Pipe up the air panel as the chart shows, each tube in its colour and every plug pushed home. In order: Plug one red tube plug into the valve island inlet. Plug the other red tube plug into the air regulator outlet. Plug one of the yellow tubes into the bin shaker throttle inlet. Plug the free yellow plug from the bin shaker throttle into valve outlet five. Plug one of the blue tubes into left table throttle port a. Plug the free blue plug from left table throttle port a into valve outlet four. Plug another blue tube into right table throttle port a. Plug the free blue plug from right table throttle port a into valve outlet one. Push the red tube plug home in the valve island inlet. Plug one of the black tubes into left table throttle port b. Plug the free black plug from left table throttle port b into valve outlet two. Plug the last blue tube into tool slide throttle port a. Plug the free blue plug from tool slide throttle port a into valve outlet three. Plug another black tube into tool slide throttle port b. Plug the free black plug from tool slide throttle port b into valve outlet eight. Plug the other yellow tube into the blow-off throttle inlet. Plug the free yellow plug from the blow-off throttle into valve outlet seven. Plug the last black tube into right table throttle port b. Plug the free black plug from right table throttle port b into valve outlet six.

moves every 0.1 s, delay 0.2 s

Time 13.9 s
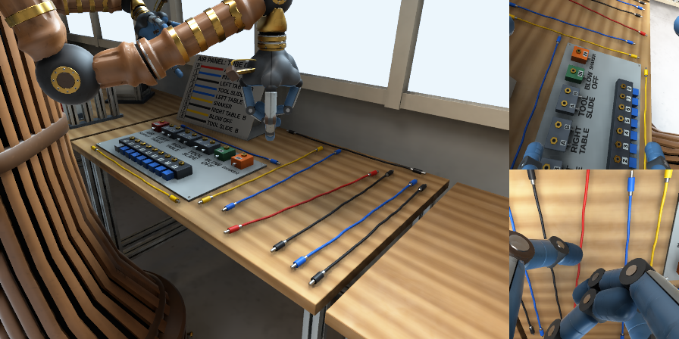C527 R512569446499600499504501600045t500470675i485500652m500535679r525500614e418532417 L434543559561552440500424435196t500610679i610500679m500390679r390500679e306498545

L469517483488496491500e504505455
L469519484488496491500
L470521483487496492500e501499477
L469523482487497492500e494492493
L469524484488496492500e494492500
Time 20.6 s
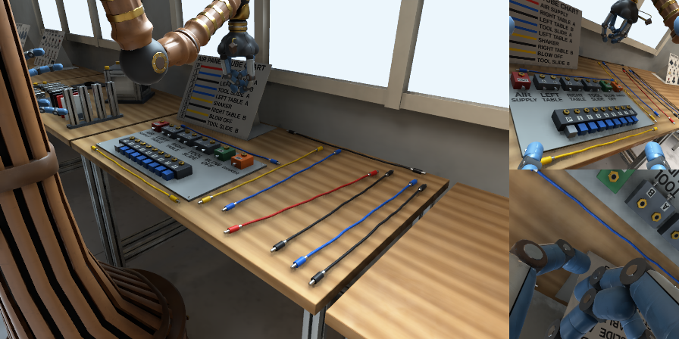C527 R491569548500600499437501578023t500482671i487500655m500525679r525500615e439533464 L337564544598498518504405468196t500610679i610500679m500390679r390500679e287495455

Rt500502498
Rt500502498
R500500500t500502498
Rt500502497
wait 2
R509501494501500498500
R519504489503500496500
R530507483505500495500t500500501
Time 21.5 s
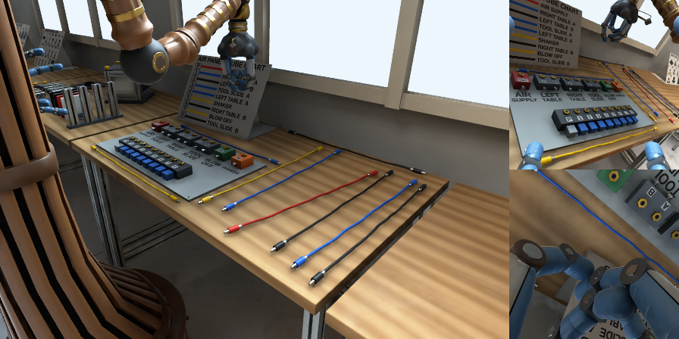C527 R491569548500600499437501578019t500486666i487500655m500525679r525500615e439533465 L337564544598498518504405468196t500610679i610500679m500390679r390500679e287495455

R538509479505500494500
R542510478505500494500
R543510479506500493500t500499501
R542512478506500493500t500499501
R540513478505500493500t500499502
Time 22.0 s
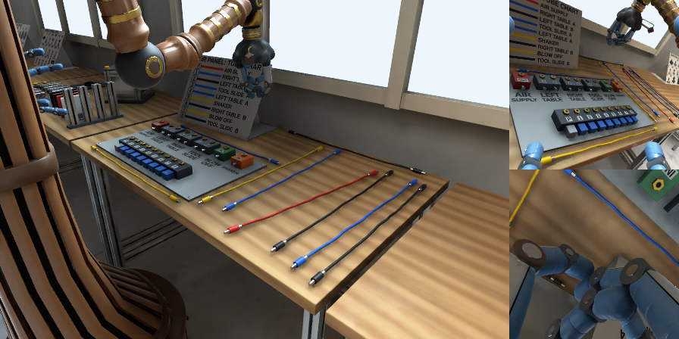C527 R508573539509599506437501577019t500486667i487500655m500525679r525500615e438535458 L337564543598498518504405468196t500610679i610500679m500390679r390500679e287495455

R539513478505501493500t500499502
R539514478506501493500t500499502
R540514478506500493500
R541514479505500493500t500501498
R541515479505500493500t500500498
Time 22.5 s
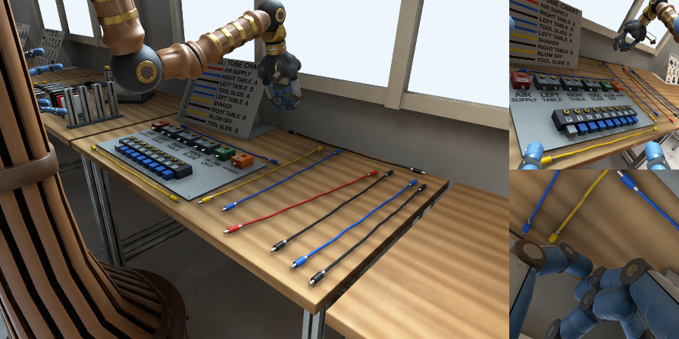C527 R530580528520597516437500578021t500484669i487500655m500525679r525500615e437536452 L337564543598498518504405468196t500610679i610500679m500390679r390500679e287495455

R539517480505501493500
R537518480505501493500t500501498
R536517480505501493500
R537517479505501493500t500502497
R538517479505501493500
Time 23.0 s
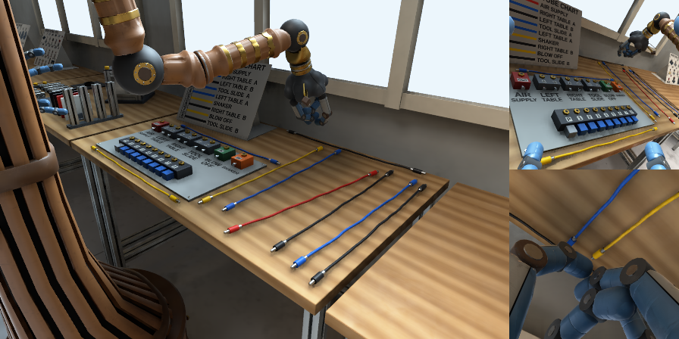C527 R552589517530592524437500578020t500485667i487500655m500525679r525500615e440536450 L337564543598498518504405468196t500610679i610500679m500390679r390500679e287495455

R537519479505501493500
R537521480505502493500
R536521480504502494500
R535521481504502494500
R536522481504502494500t500500501
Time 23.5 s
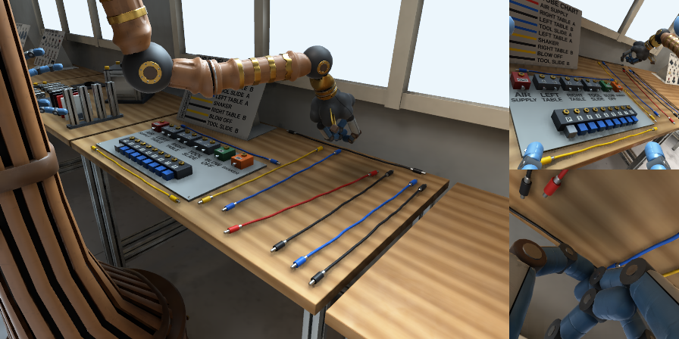C527 R573600506541586531439500579019t500486665i487500655m500525679r525500615e445535451 L337564543598498518504405468196t500610679i610500679m500390679r390500679e287495455

R535522482504502494500
R528517486503502495500
R518512490502502496500t500500501
R509505496
Rt500499501
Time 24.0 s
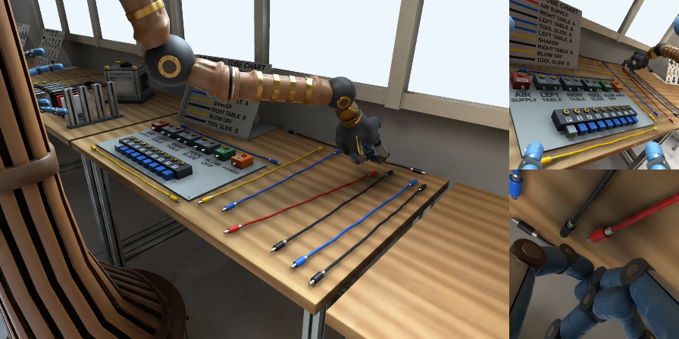C527 R592611496549579536441500581019t500486666i487500655m500525679r525500615e457531453 L337564543598498518504405468196t500610679i610500679m500390679r390500679e287495455

R499498500t500499501
Rt500499502
hold
Rt500499502
R499499501
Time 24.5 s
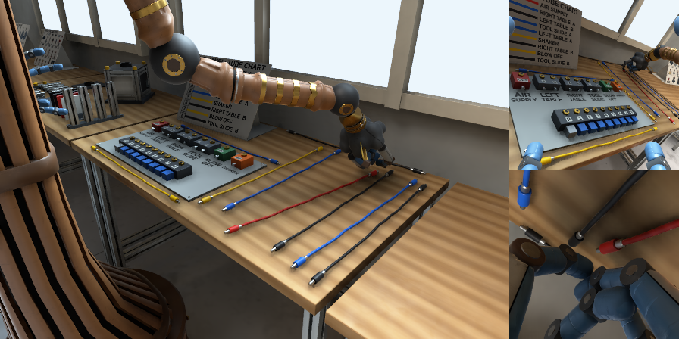C527 R594613495551578536442501581020t500485668i487500655m500525679r525500615e459531453 L337564543598498518504405468196t500610679i610500679m500390679r390500679e287495455

R499499502t500501498
Rt500500498
hold
Rt500501498
hold
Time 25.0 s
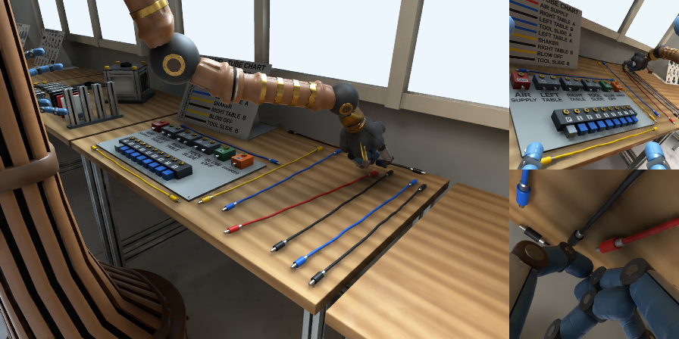C527 R594613496551578536442501581021t500485667i487500655m500525679r525500615e459531454 L337564543598498518504405468196t500610679i610500679m500390679r390500679e287495455

Rt500491501i502500504r500500505
Rt500491501
Rt500491501i502500504
Ri500500502r500500505
Rt500499498r500500504
Rt500501498
Rt500502497
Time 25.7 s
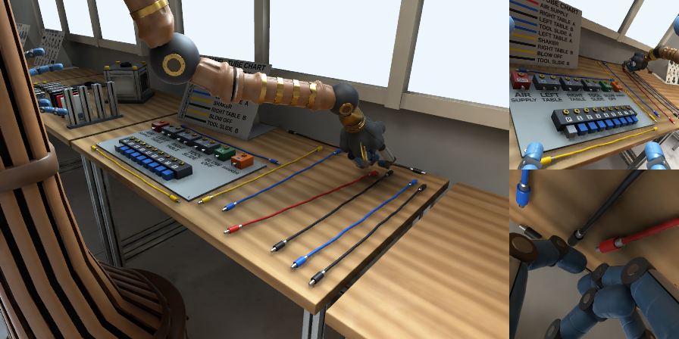C527 R594613496551578536442501581030t500475667i491500661m500525679r526500617e459531454 L337564543598498518504405468196t500610679i610500679m500390679r390500679e287495455

Ri498500498
Rt500501499
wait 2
Rt500491501
hold
Rt500490502
Rt500489502
Rt500488503
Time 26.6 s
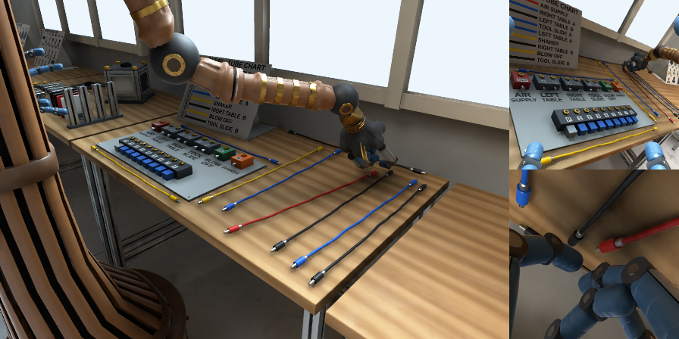C527 R594613496551578536442501581035t500470665i492500662m500525679r526500617e459531454 L337564543598498518504405468196t500610679i610500679m500390679r390500679e287495455

Rt500488502
Rt500487502
Rt500491502
Rt500494502
hold
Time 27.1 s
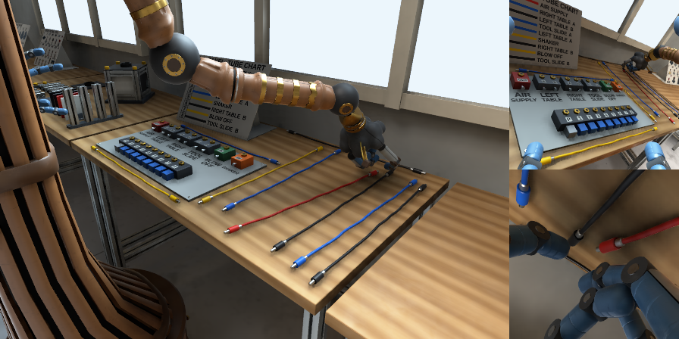C527 R594613496551578536442501581053t500452669i492500662m500525679r526500617e459531454 L337564543598498518504405468196t500610679i610500679m500390679r390500679e287495455

Rt500498502
Rt500498502
Rt500498502
R499496500502503501500t500498502
R499492500504506503500t500497502
R498489500506510505500t500497502
R498487501508512506500t500496502
R498487501508513507500t500496503
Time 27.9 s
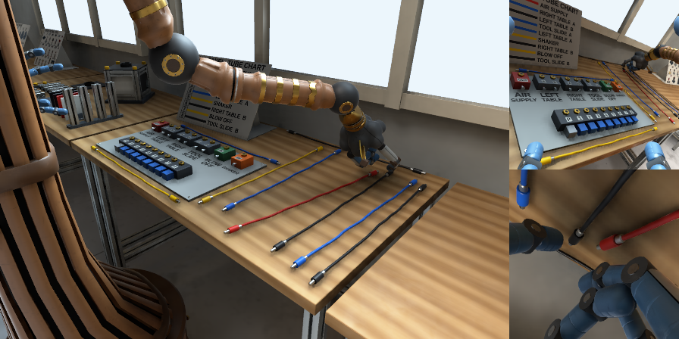C527 R594611496551578536446497584060t500445673i492500662m500525679r526500617e458531454 L337564543598498518504405468196t500610679i610500679m500390679r390500679e287495455

R499486500508514507500t500495503
R500488501509514506500t500495503
R500491500509513506500t500495502
R500494499508513506500
R499495500508513506500
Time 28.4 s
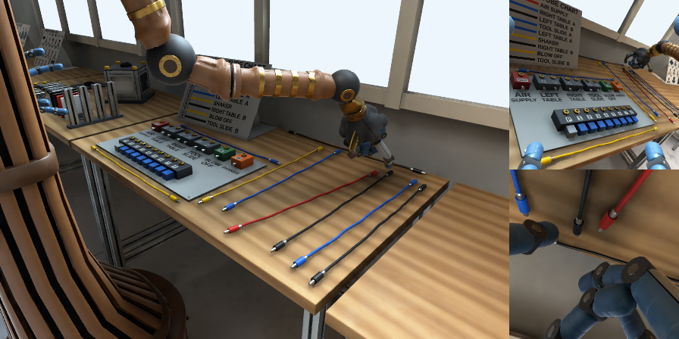C527 R594605496551578535470478593067t500438678i492500662m500525679r526500617e457531454 L337564543598498518504405468196t500610679i610500679m500390679r390500679e287495455

R499496501508513507500
R499497500508513507500
R499497500508513506500
R498498500508514506500
R499498500509514506500
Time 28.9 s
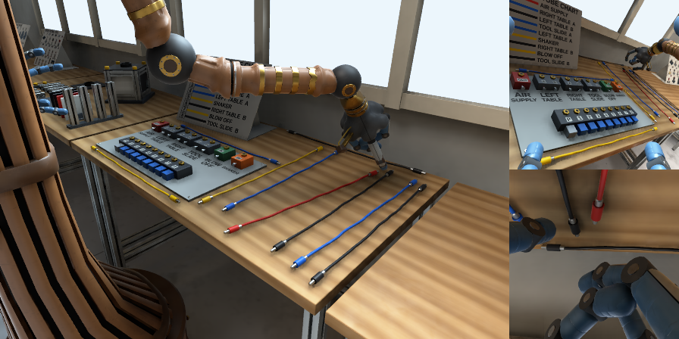C527 R593603496550579535497461592070t500435679i492500662m500525679r526500617e457531455 L337564543598498518504405468196t500610679i610500679m500390679r390500679e287495455

R499498500509513506500
R499498499508513507500
R500498499508513507500
R500498500508513506500e501499507
R500498500508513506500
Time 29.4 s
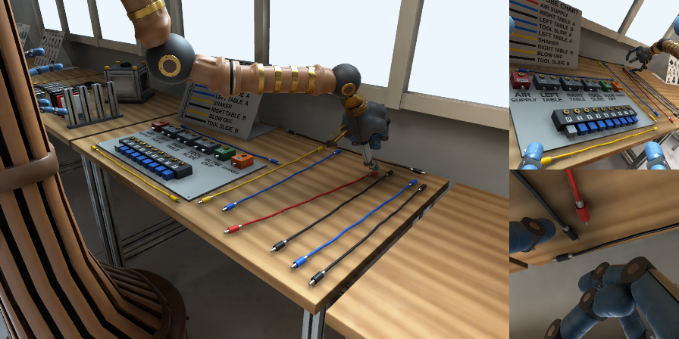C527 R593602496549580535525448582070t500435679i492500662m500525679r526500617e456531456 L337564543598498518504405468196t500610679i610500679m500390679r390500679e287495455

R500498500508513506500
R499498500508514507500
R499498500508514507500
R499498500508513506500
R499499500506510504500
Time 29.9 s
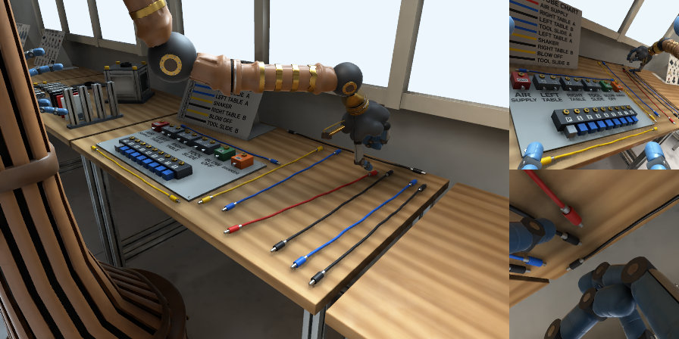C527 R593602496549580535551442563070t500435679i492500662m500525679r526500617e457531459 L337564543598498518504405468196t500610679i610500679m500390679r390500679e287495455

R500499500504507503500
R500499500502503502500
hold
hold
hold
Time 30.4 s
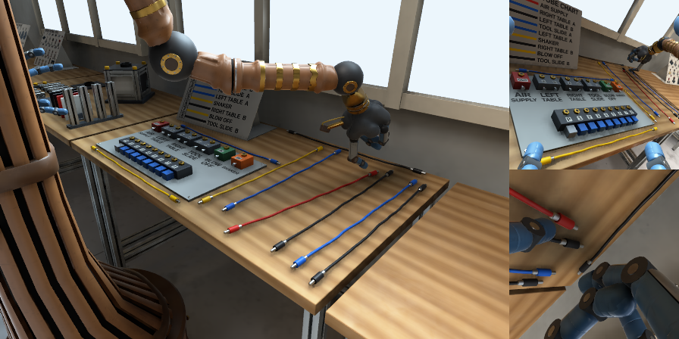C527 R593602496548580535565440547070t500435679i492500662m500525679r526500617e457530460 L337564543598498518504405468196t500610679i610500679m500390679r390500679e287495455

Ri505500505m500506500r498500508
Ri508500505r496500511
Ri506500501r495500511
Ri506500501m500506499r495500511
Ri506500501m500506499r494500511
Ri507500503m500506499r494500511
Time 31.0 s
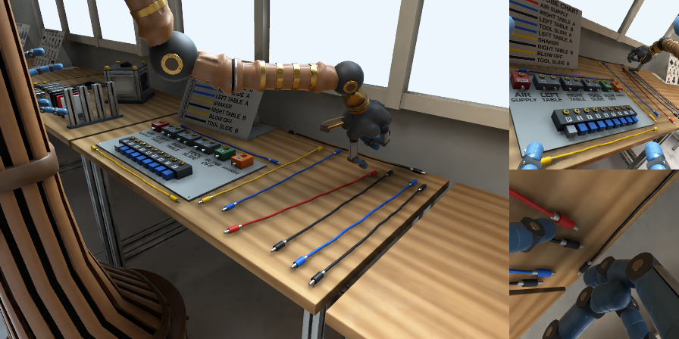C527 R593602496548580535565441548075t500435679i499500665m500530679r522500626e457530460 L337564543598498518504405468196t500610679i610500679m500390679r390500679e287495455

Ri507500503m500508501r494500510
Ri508500503m500509501r493500510
Ri508500503m500509501r493500510
Ri508500503m500506501r492500510
Ri509500504r492500510
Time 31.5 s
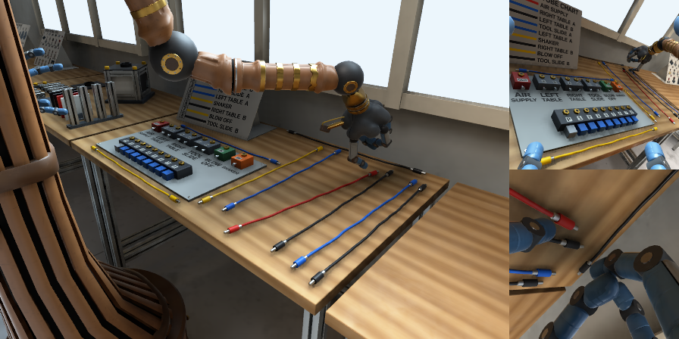C527 R593602496548580535565441548086t500435679i509500669m500541678r514500641e457530460 L337564543598498518504405468196t500610679i610500679m500390679r390500679e287495455

Ri509500503r491500509
Ri509500503r491500509
Ri509500503r491500509
Ri509500503r490500508
Ri509500503r490500508
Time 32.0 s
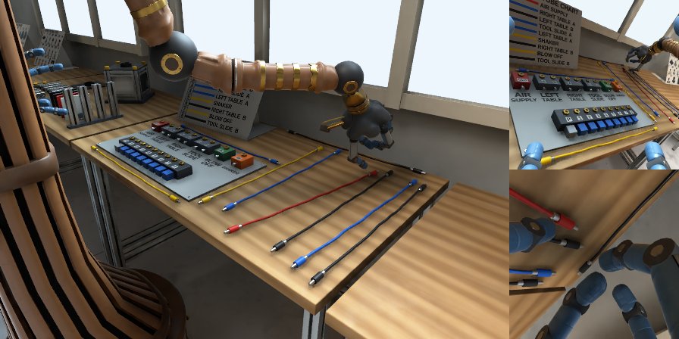C527 R593602496548580535565441548090t500435679i522500674m500545679r501500656e457530460 L337564543598498518504405468196t500610679i610500679m500390679r390500679e287495455

Ri509500502r489500508
Ri509500502r489500507
Ri509500501r489500507
Ri509500501r488500507
Ri509500501r488500506
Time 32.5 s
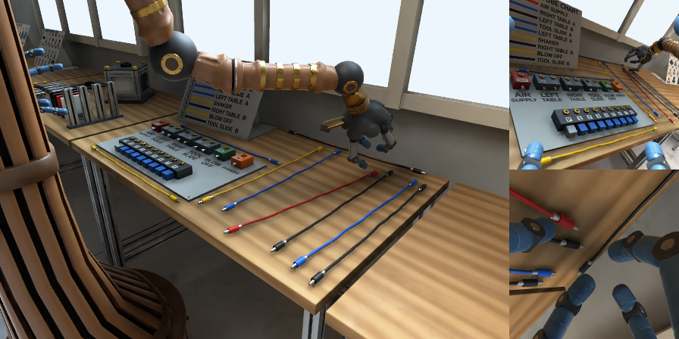C527 R593602496548580535565441548090t500435679i535500677m500545679r486500667e457530460 L337564543598498518504405468196t500610679i610500679m500390679r390500679e287495455

Rr488500506
Rr489500505
Rr492500504
Rt500514500r490500503
Rt500507504r491500502
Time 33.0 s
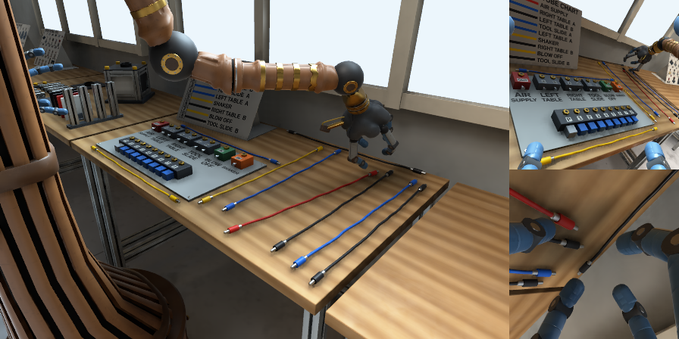C527 R593602496548580535565441548090t500435679i544500679m500545679r469500677e457530460 L337564543598498518504405468196t500610679i610500679m500390679r390500679e287495455

Rt500510503r491500501
Rt500512501
Rt500524494
Rt500524493r499500500
Rt500521492
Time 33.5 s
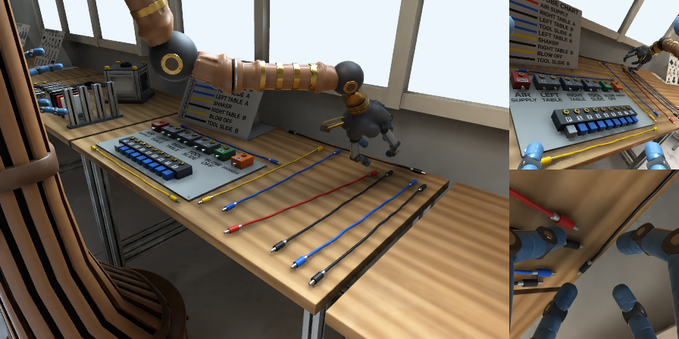C527 R593602496548580535565441548074t500451681i545500679m500545679r458500679e457530460 L337564543598498518504405468196t500610679i610500679m500390679r390500679e287495455

Rt500518494
Rt500516494
Rt500515494
Rt500515493
Rt500514493
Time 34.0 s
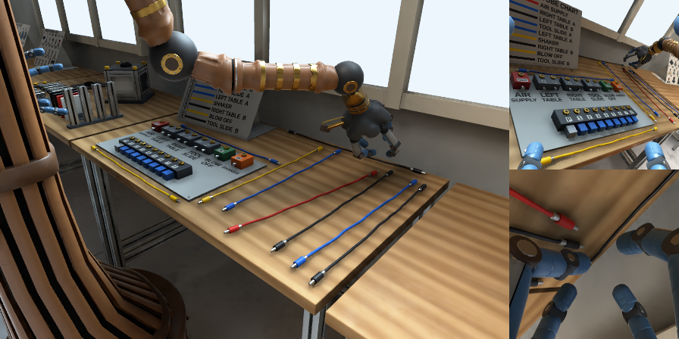C527 R593602496548580535565441548042t500483671i545500679m500545679r458500679e457530460 L337564543598498518504405468196t500610679i610500679m500390679r390500679e287495455

Rt500514492
Rt500513492
Rt500513491
Rt500515484
Rt500515485
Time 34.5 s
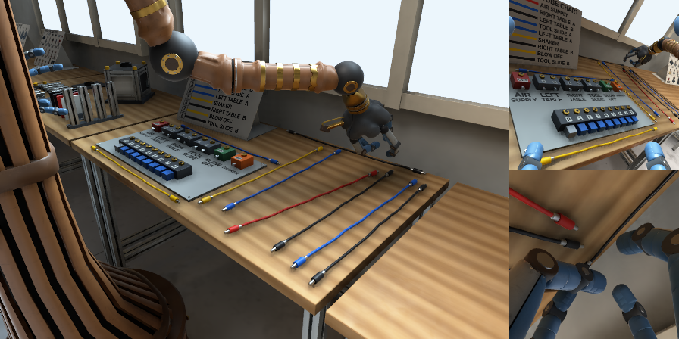C527 R593602496548580535565441548020t500506659i545500679m500545679r458500679e457530460 L337564543598498518504405468196t500610679i610500679m500390679r390500679e287495455

Rt500514485
Rt500513484
Rt500512484
Rt500508487
Rt500504491i494500501m500494501r506500501
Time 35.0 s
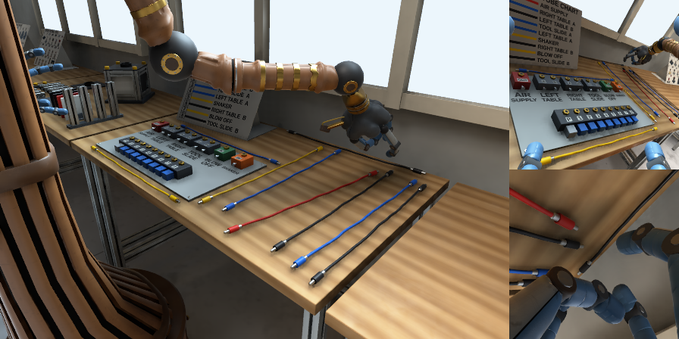C527 R593602496548580535565441548000t500527636i545500679m500545679r458500679e457530460 L337564543598498518504405468196t500610679i610500679m500390679r390500679e287495455

Rt500502494
Rt500501495i494500501m500487496r506500501
Rt500501496i494500501m500487495r506500501
Rt500500498i494500501m500487495r506500501
Ri494500501m500488494r507500500
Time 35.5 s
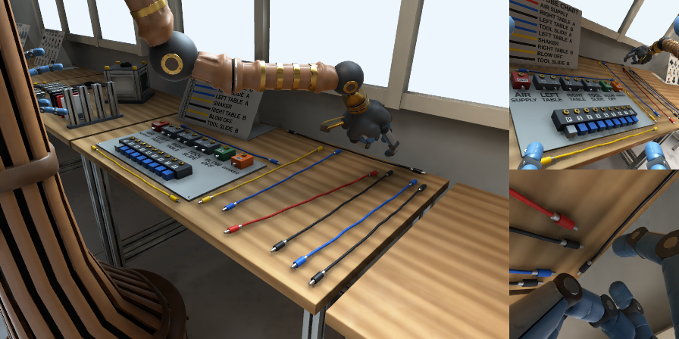C527 R593602496548580535565441548000t500534622i539500680m500536678r463500680e457530460 L337564543598498518504405468196t500610679i610500679m500390679r390500679e287495455

Rt500500501i493500500m500489495r509500498
Ri492500499m500489495r508500498
Ri492500498m500491497
Rm500491496
Rm500491496
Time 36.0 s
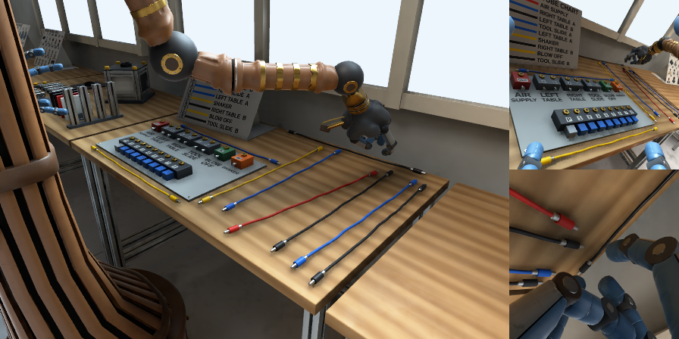C527 R593602496548580535565441548000t500534622i529500680m500519670r474500679e457530460 L337564543598498518504405468196t500610679i610500679m500390679r390500679e287495455

Rt500500499m500491496
Rt500500498m500492496
R499500499t500500499m500492496
R498503499m500492496
R498506499t500500501m500492495
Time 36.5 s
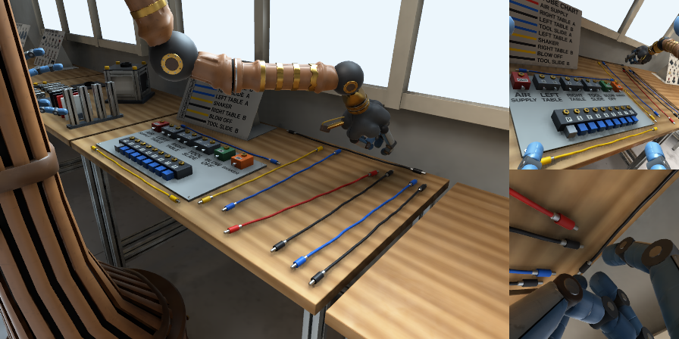C527 R593602496548580535565441548000t500534620i525500679m500506665r475500679e457530460 L337564543598498518504405468196t500610679i610500679m500390679r390500679e287495455

R499510500m500492495
R499514500m500492495
R499515500m500492495
R499514499m500492495
R499513500t500501500m500492495
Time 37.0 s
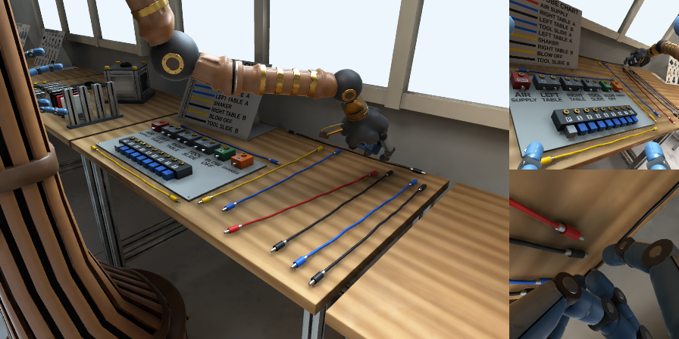C527 R593608496548580535565441548000t500534620i525500679m500501662r475500679e458530460 L337564543598498518504405468196t500610679i610500679m500390679r390500679e287495455

R498513501t500500499
R498511501m500492495
R499507500t500501501m500492495
R499503500m500492495
Rt500502502m500492495
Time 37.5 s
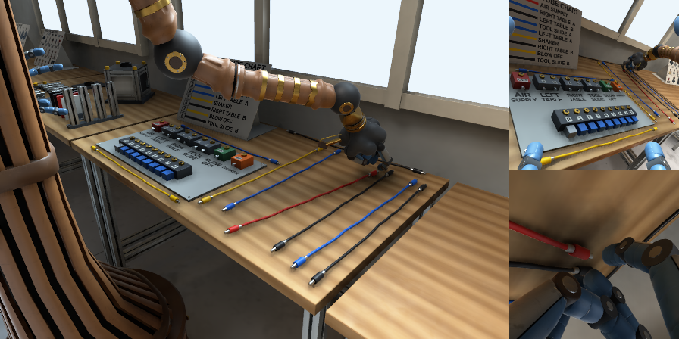C527 R593615496548580535565441548000t500532619i525500679m500499661r475500679e460529460 L337564543598498518504405468196t500610679i610500679m500390679r390500679e287495455

Rt500501503
Rt500501503
hold
Rt500501500
R499500498
R498502497500501500500
R498504495501502500500m500492494
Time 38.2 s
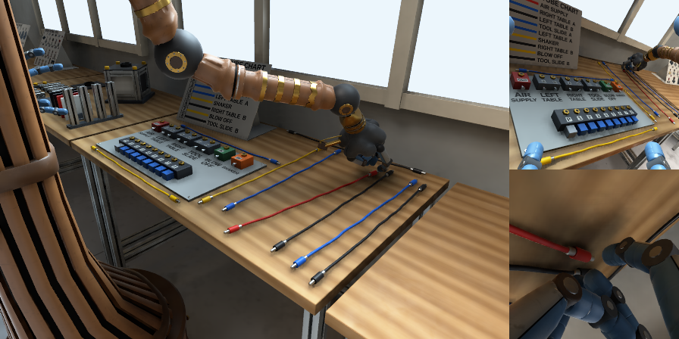C527 R593616496548580535565441548000t500533619i525500679m500499662r475500679e460529460 L337564543598498518504405468196t500610679i610500679m500390679r390500679e287495455

R498505495t500501501m500492494
R498506496500501500500t500502502
R499505499t500502503
R500504500
R499504500
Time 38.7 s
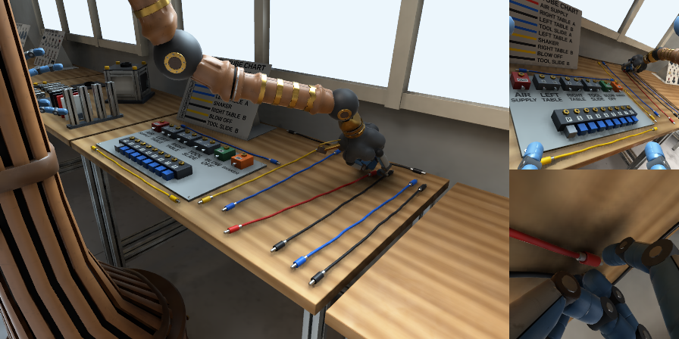C527 R592618494548580535566440546000t500533618i525500679m500498661r475500679e460530459 L337564543598498518504405468196t500610679i610500679m500390679r390500679e287495455

R499503500t500501500
R499501500
Ri499500500
Rt500501501
hold
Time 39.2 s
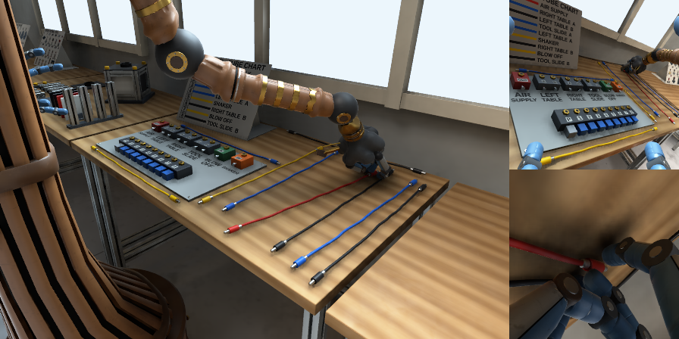C527 R592621494549580534566440546000t500533619i525500679m500498661r476500679e460529460 L337564543598498518504405468196t500610679i610500679m500390679r390500679e287495455

Rt500501502
Rt500501503i499499500
R499500499i499499499
R498501499
Rt500501500
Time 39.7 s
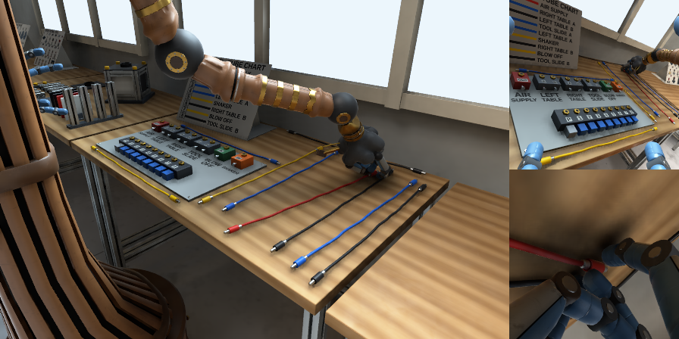C527 R592621494549580534566440546000t500533618i525500679m500498661r476500679e460529460 L337564543598498518504405468196t500610679i610500679m500390679r390500679e287495455

Ri501498500r499498500
Ri503498501r499497500
Rt500501501i504498502r499495501
Ri505498503r498494501
Rt500501502
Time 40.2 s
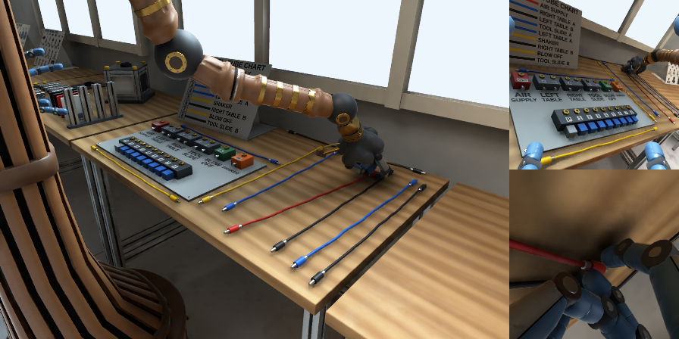C527 R592621494549580534566440546000t500533619i523500678m500498660r476501678e460529460 L337564543598498518504405468196t500610679i610500679m500390679r390500679e287495455

Rt500502503i505498503r497494501
hold
Ri494500500r506501500
Rt500501501r506502500
Rt500501500
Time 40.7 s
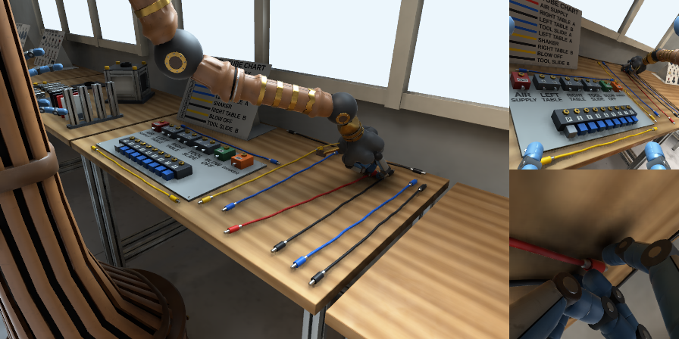C527 R592620494549580534566440546000t500533619i526500680m500498661r475499679e460529460 L337564543598498518504405468196t500610679i610500679m500390679r390500679e287495455

Ri498498500r502500500
R500501500t500501501i502498501r498500502
Rt500501502i505498502
hold
hold
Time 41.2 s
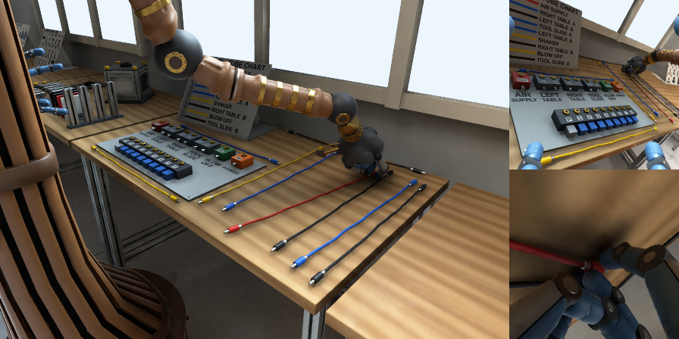C527 R591621494549580535566440546000t500533618i520502680m500498661r481501679e460529459 L337564543598498518504405468196t500610679i610500679m500390679r390500679e287495455

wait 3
R500500501
hold
hold
R500500500
hold
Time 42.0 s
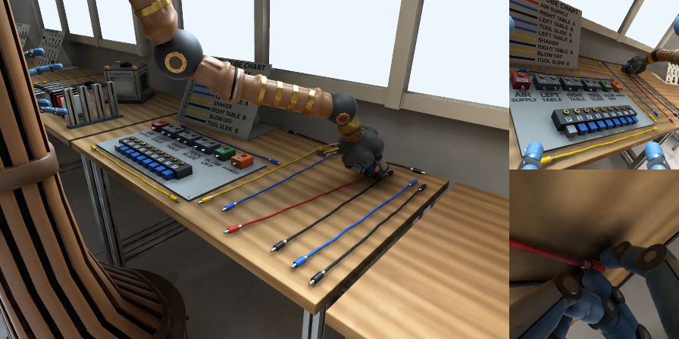C527 R592621494549580534566440546000t500533618i522501680m500498661r480502680e460529460 L337564543598498518504405468196t500610679i610500679m500390679r390500679e287495455

hold
R499499500t500501504r501500500
R499497501r502500500
R500495501t500501501i501499501
R500493500t500501500i498500500
R499493500
R499493500t500501501
